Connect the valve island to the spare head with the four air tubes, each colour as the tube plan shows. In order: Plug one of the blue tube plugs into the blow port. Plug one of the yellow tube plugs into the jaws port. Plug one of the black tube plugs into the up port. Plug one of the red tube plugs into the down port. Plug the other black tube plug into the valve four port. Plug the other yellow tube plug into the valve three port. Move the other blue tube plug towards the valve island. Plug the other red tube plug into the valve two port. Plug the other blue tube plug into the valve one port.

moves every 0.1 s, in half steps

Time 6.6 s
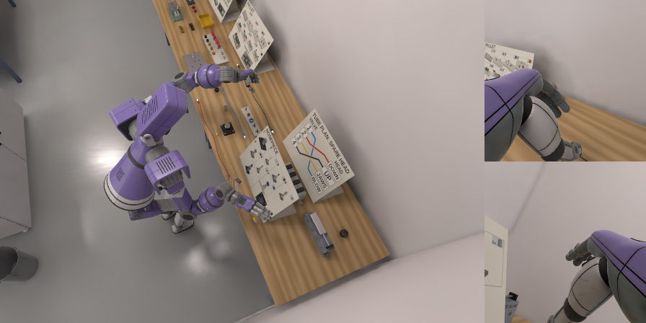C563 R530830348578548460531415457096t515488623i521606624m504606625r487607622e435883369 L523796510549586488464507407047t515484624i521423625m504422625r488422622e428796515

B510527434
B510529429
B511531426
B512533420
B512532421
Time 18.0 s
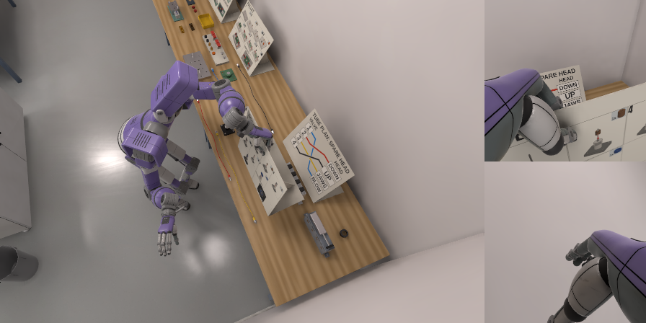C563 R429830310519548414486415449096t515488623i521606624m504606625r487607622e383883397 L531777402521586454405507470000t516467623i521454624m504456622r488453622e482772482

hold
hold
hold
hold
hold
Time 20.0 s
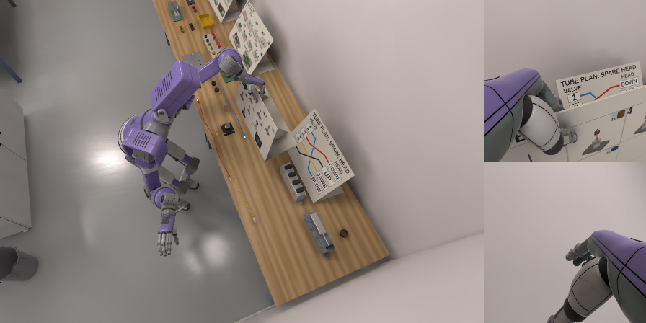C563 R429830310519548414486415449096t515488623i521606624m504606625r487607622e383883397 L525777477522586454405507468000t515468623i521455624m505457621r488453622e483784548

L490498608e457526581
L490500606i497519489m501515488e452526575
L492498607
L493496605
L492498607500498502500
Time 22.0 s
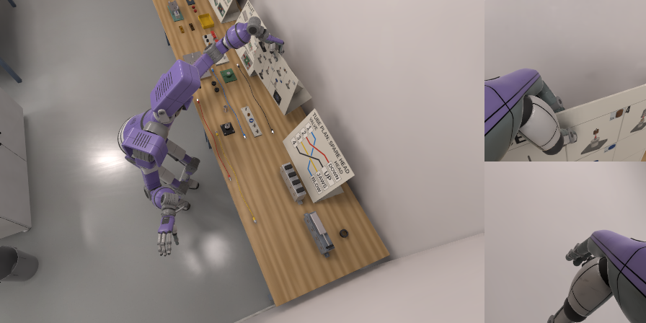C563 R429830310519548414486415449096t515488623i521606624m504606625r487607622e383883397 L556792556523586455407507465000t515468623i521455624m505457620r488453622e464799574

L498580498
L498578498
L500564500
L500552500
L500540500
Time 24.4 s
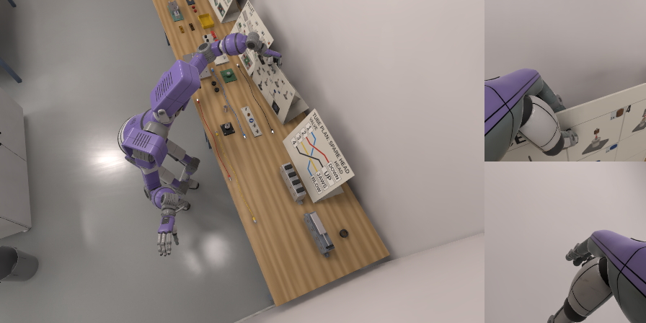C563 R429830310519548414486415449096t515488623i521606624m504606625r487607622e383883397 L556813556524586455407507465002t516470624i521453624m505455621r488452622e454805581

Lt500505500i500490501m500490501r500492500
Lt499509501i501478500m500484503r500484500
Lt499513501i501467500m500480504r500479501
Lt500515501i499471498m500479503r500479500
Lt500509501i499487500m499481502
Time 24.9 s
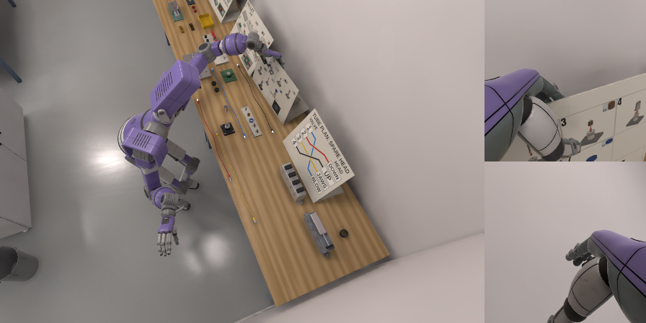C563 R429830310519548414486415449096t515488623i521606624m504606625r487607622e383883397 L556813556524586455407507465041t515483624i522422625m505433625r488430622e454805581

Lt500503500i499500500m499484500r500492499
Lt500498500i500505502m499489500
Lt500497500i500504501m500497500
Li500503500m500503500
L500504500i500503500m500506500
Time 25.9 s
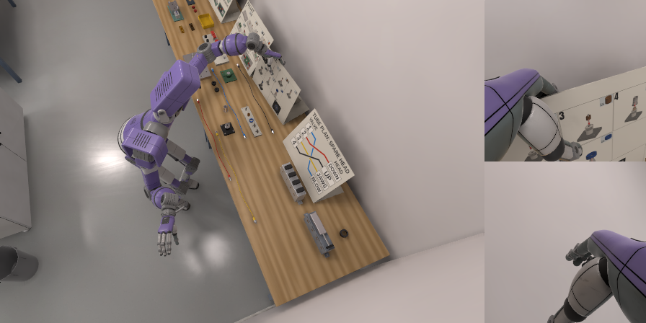C563 R429830310519548414486415449096t515488623i521606624m504606625r487607622e383883397 L556814556524586455407507465047t515484625i521423626m504422625r488422621e454805581

L515506505i501501500
L515506505
L515506505
L517506506
L517506506i499500500
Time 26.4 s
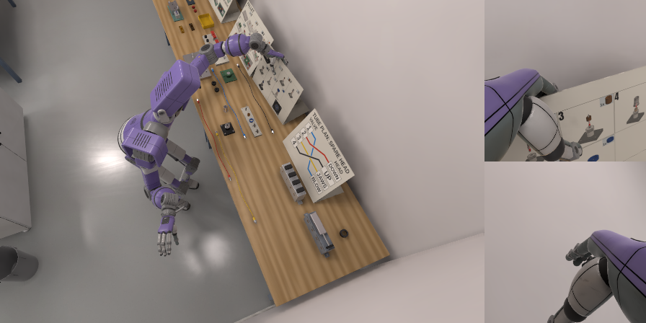C563 R429830310519548414486415449096t515488623i521606624m504606625r487607622e383883397 L561816558523586455407507465047t515484625i522423626m504422625r488422621e457806579

L515504505
L515504505
L515506505i500499500
L515506505
L515506505
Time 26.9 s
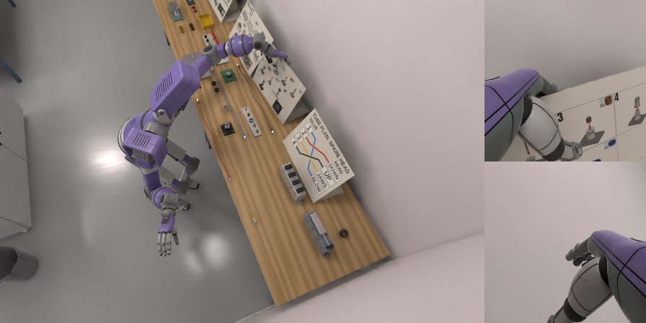C563 R429830310519548414486415449096t515488623i521606624m504606625r487607622e383883397 L565817560523586455407507465048t515484625i521422626m504422625r488422621e461806577

L517506506
L517506506
L515504505
L515504505i500501499
L515504507
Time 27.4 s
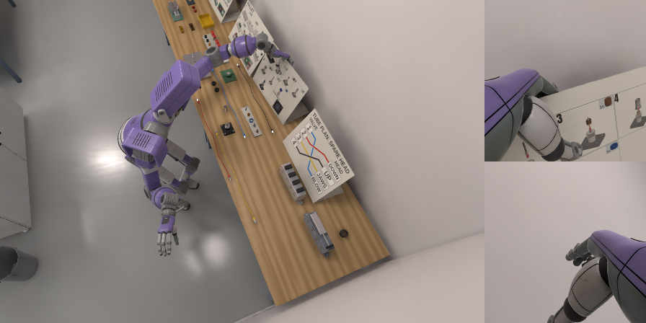C563 R429830310519548414486415449096t515488623i521606624m504606625r487607622e383883397 L569818561523586455407507465048t515484625i521422625m504422625r488422621e465806574

L515504505
L517506506
L517504508
L517500508i500500501
L512492511
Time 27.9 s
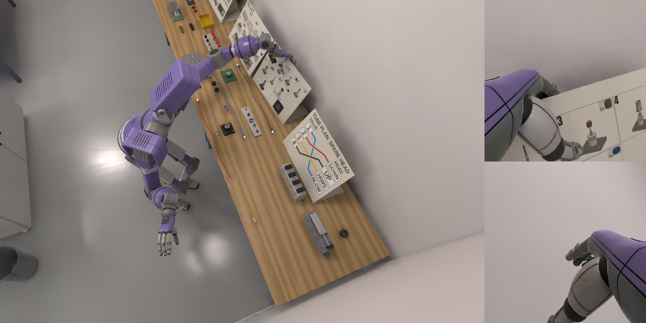C563 R429830310519548414486415449096t515488623i521606624m504606625r487607622e383883397 L574820564523586455407507465047t515484625i521422625m504422625r488422621e470806570

L500474516
L490454524
L486444527
L486446526
L486446526
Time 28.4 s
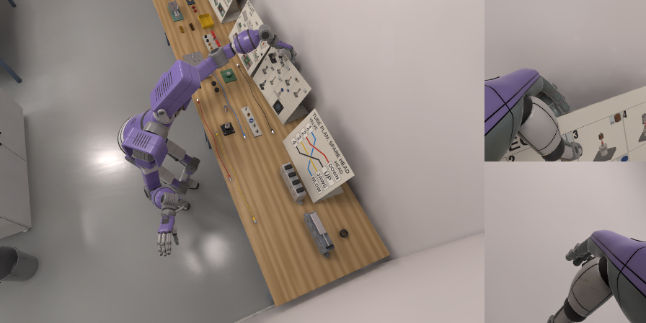C563 R429830310519548414486415449096t515488623i521606624m504606625r487607622e383883397 L572808570524586455407507465048t515484625i521422626m504422625r487421621e472801568

L489454522
L493472513
hold
hold
R505502503500498502500 L500500500
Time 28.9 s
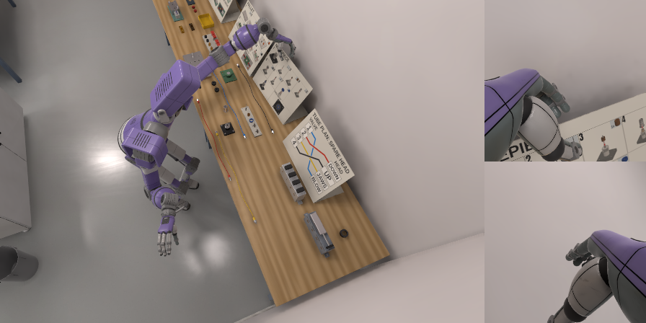C563 R429830310519548414486415449096t515488623i521606624m504606625r487607622e383883397 L570802573524586455407507465047t515484625i521422626m504422625r488422621e473797566

R537514519499488506500
R570528536498474510500
R587538552499468514500
R589542561499466514500e475502521
R586546571499464512500e471502520
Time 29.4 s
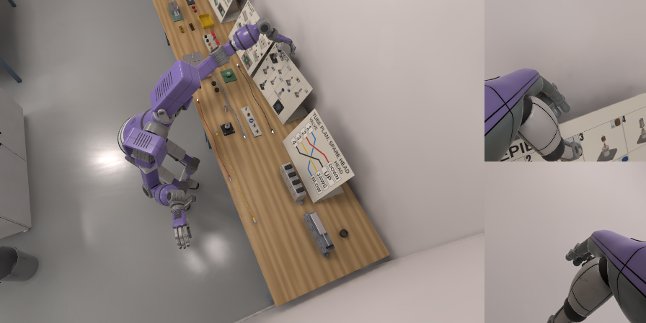C563 R447838321532549419506414450096t515488623i521606624m504606625r487607622e380884402 L570802573524586455407507465047t515484625i521422626m504422625r488422621e473797566

R579550575502464511500e468500515
R574552580502464511500e463496508
R569552585502462511500e459492499
R563552592504462509500e462492504
R554550594506464508500e471494512
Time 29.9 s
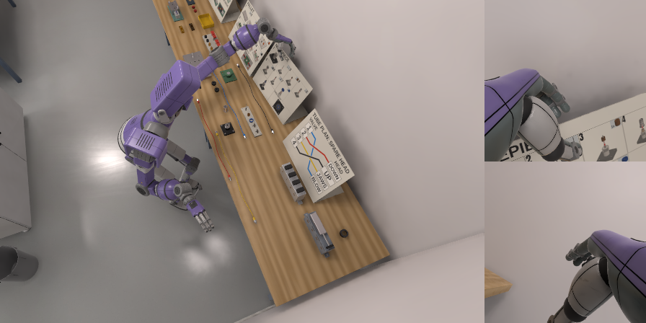C563 R465850341550554432529416454096t515488623i521606624m504606625r487607622e371883405 L570802573524586455407507465047t515484625i521422626m504422625r488422621e473797566

R549550599507466506500e473496519
R542550602507466506500
R534548604507466506500
R529546609509466504500
R522542610512466503500
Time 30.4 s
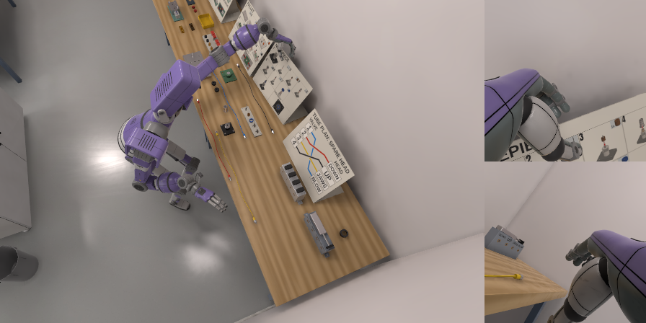C563 R478865373566561456548421462096t515488623i521606624m504606625r487607622e365882411 L570802573524586455407507465047t515484625i521422626m504422625r488422621e473797566

R515540614512466503500e472492506
R509536615512468503500e472490498
R502532615514468501500e475488494
R498526606514472501500e478490499
R495520593512476501500
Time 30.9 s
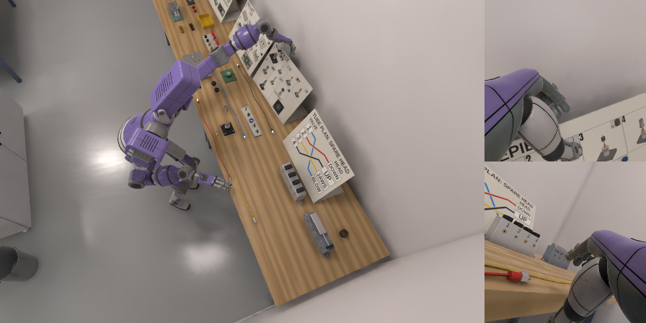C563 R480874405574566484559426469096t515488623i521606624m504606625r487607622e358880413 L570802573524586455407507465047t515484625i521422626m504422625r488422621e473797566

R496510554508484500500
R498504518
hold
R500500498
hold
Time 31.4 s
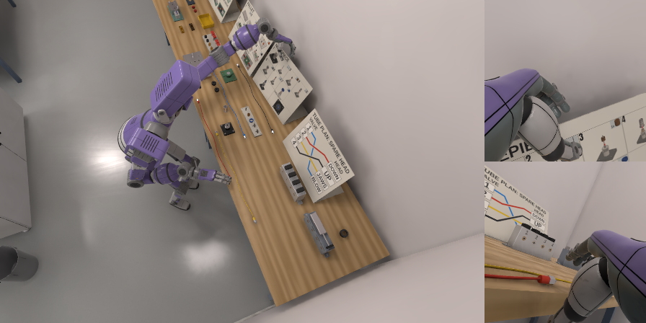C563 R480876412575566491561427470096t515488623i521606624m504606625r487607622e356879414 L570802573524586455407507465047t515484625i521422626m504422625r488422621e473797566

hold
R500496500e500498508 L500494500
R500484500e501488523 L500482500e503486495
R502468500e501474533 L500466502e507476489
R502454498498500498500e501462533 L500454502e509464486
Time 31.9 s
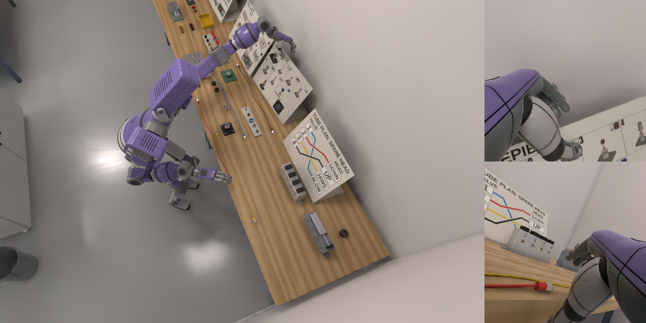C563 R480872412575566491561427470096t515488623i521606624m504606625r487607622e357877418 L570797573524586455407508465047t515484625i521422626m504422625r488422621e474794565

R500444498e504460528 L498444500500500500500e510454484
R500442500e505462522 L498442500e508448483
R500454500e502462517 L500452502500500500500e503452486
R500460500e501460515 L500458500e500454490
R500458500e501458515 L500456500e498450489
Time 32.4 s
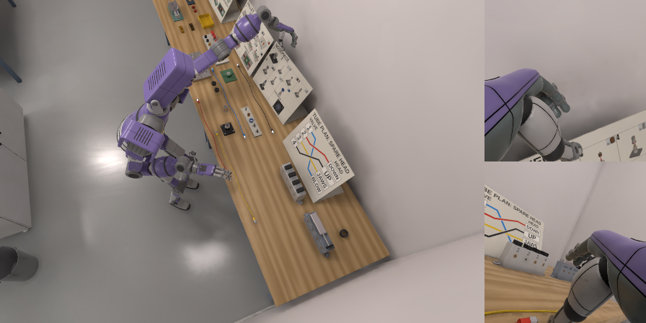C563 R480857412575565491560426471096t515488623i521606624m504606625r487607622e357866423 L570783573525586455407508465047t515484625i521422626m504422625r488422621e476780561

R500458500e501458515 L500458500500500500500e499446487
R500456500e501456515 L500456500e497440485
R500460500e500456516 L502462500e496434481
R498470500e498456520 L504470501e495428478
R498486500502500502500e495460521 L504488499502500502500e493432476
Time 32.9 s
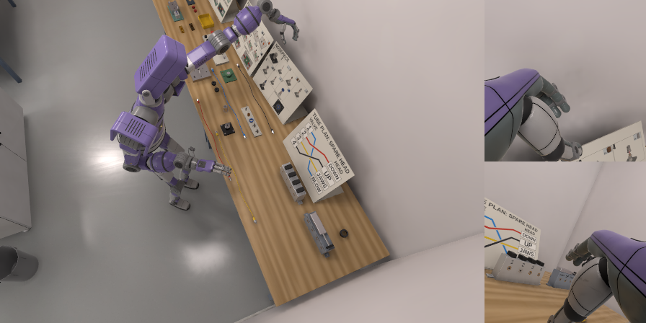C563 R480846412575565491560426471096t515488623i521606624m504606625r487607622e357854428 L570772573525586454407508465047t515484625i521422626m504422625r488422621e475763556

R498502502 L505504497e498456481
L504508499502500502500e498482491
hold
hold
hold
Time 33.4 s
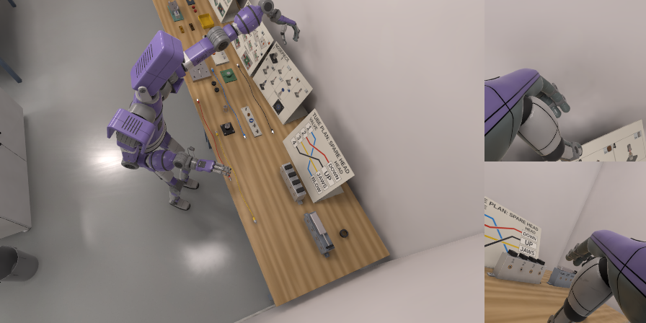C563 R480847412575566491561427470096t515488623i521606624m504606625r487607622e357851430 L570773573523586455407507465047t515484625i521422626m504422625r488422621e474757553

hold
B501499500
B502496501
B503494502
B505491502
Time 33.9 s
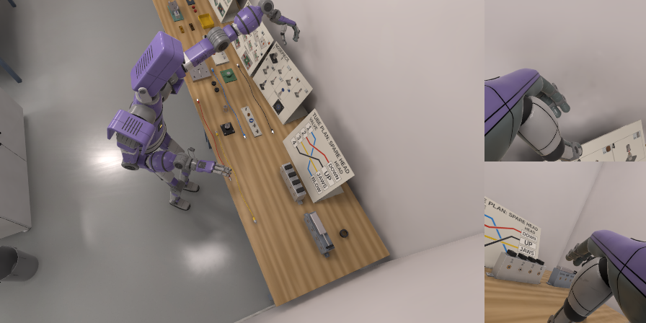C563 R480847410575566491561427471096t515488623i521606624m504606625r487607622e357851428 L570773571524586455407507464047t515484625i521422626m504422625r488422621e474757552

B507489503
B508486504
B509484504
B510482504
B511480505
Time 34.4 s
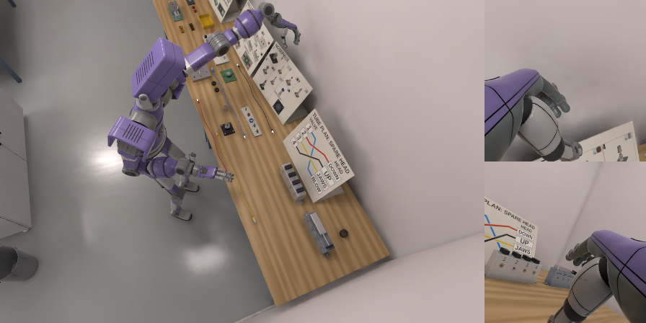C563 R483847402575566492562427472096t515488623i521606624m504606625r487607622e360851419 L571773565524586456407507463047t515484625i521422626m504422625r488422621e475757545

B512478506
B514476507
B515474507
B516473507
B516471507
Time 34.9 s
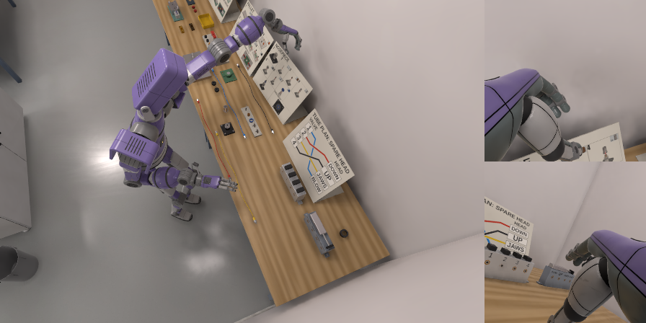C563 R489847389575566494562427473096t515488623i521606624m504606625r487607622e364851403 L572773554525586456408507461047t515484625i521422626m504422625r488422621e476757532

B517469508
B519467509
B520466509
B520465509
B521464510
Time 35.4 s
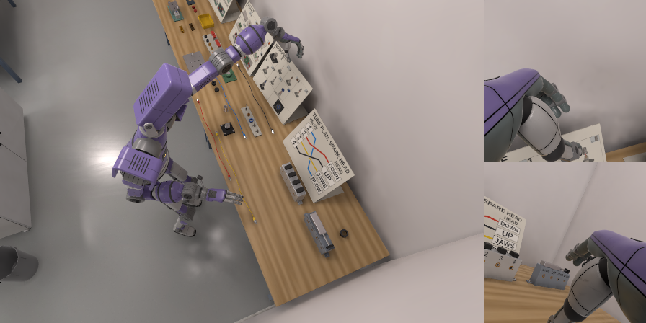C563 R496847372575566497563427475096t515488623i521606624m504606625r487607622e371851382 L573773539527586457410507458047t515484625i521422626m504422625r488422621e479757514

B521463510
B522462510
B522461510
B523460510
B523460511
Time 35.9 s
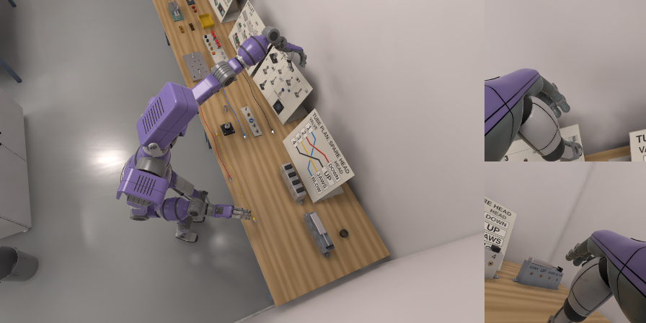C563 R505847352575566500564427478096t515488623i521606624m504606625r487607622e379851358 L576773522528586458411507454047t515484625i521422626m504422625r488422621e482757494

B523460511
B523460511
B523460510
B523460510
B522461510
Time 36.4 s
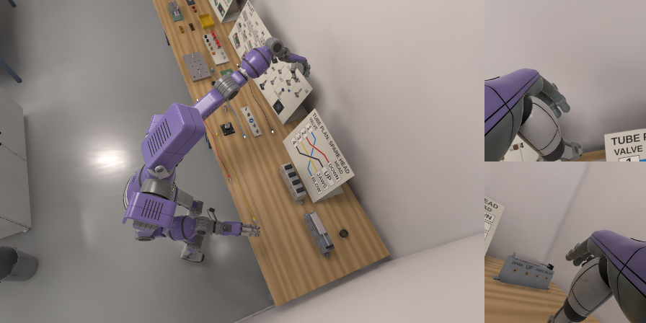C563 R515847333575566503565427480096t515488623i521606624m504606625r487607622e390851333 L579773505530586459413507451047t515484625i521422626m504422625r488422621e487757473

B522462510
B521462510
B522462510
B521463510
B521464510
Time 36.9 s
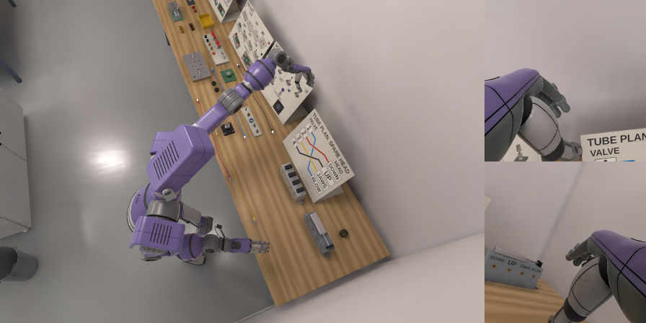C563 R525847314575566506566427483096t515488623i521606624m504606625r487607622e400851310 L583773489532586461415507447047t515484625i521422626m504422625r488422621e492757454

B519466509
B518468508
B518469508
B518470508
B516471508
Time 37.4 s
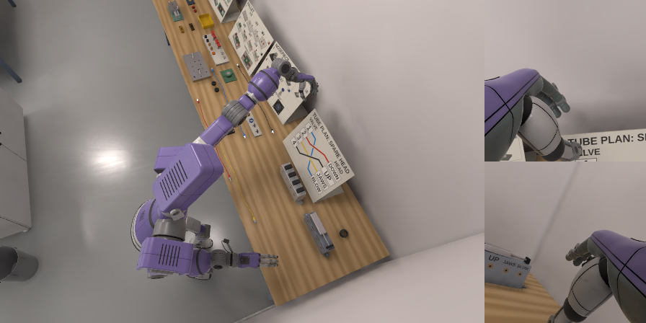C563 R534847300575566508566427485096t515488623i521606624m504606625r487607622e410851291 L586773477533586462417507445047t515484625i521422626m504422625r488422621e497757438

B515474507
B514476506
B513478506
B511480505
B510482505
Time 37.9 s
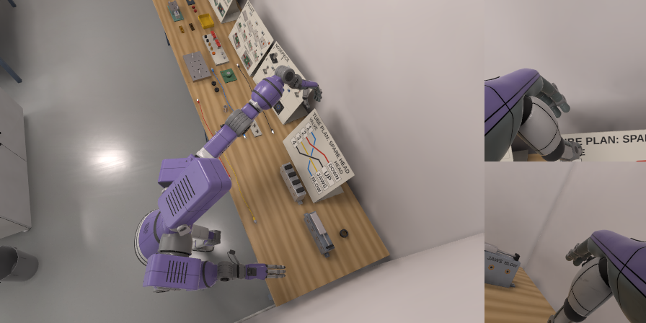C563 R541847289575566510567427487096t515488623i521606624m504606625r487607622e417851277 L589773467534586462418507443047t515484625i521422626m504422625r488422621e500757426

B509484504
B507487504
B506489503
B505491502
B504493501
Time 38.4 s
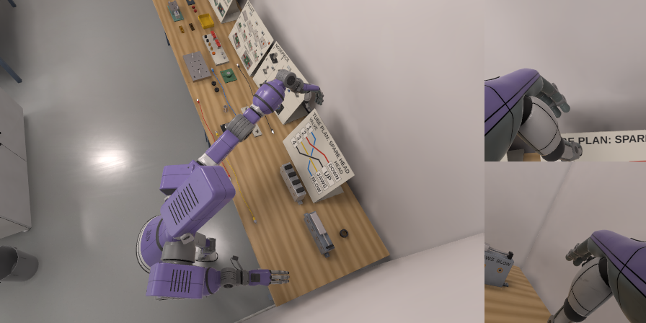C563 R545847284574566511567427487096t515488623i521606624m504606625r487607622e421851270 L591773462534586463419507442047t515484625i521422626m504422625r488422621e503757419

B502496501
hold
hold
hold
hold
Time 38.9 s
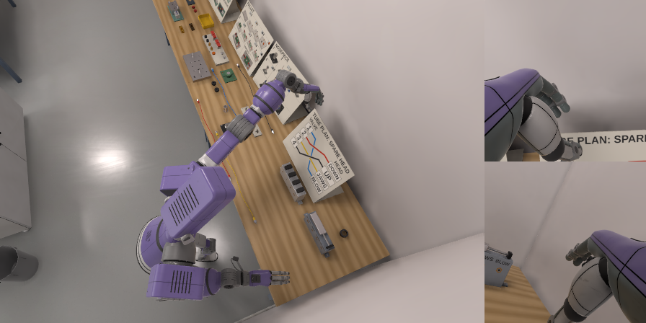C563 R545847284574566511567427487096t515488623i521606624m504606625r487607622e421851269 L591773462534586463419507442047t515484625i521422626m504422625r488422621e503757419

hold
Lt500501500i500498500m500501500
Lt500506501i499492501m501510497r500506498
Lt500516501i497482501m501525480r501525487
Lt500523499i495477498m502532461r502536467
